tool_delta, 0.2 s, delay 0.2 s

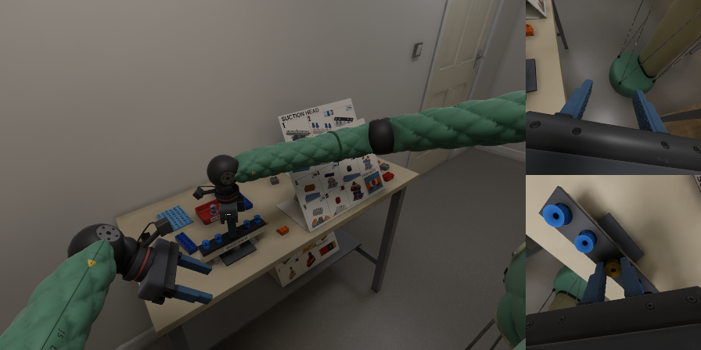R -126 570 629, 0 100 0, -9 0 100, 22. L -146 471 365, 76 64 13, 17 0 -99, 60. Base. Camera 660, -3 52 86, 100 6 0

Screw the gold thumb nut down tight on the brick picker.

R500500501500500603478 L500500500 B500500500
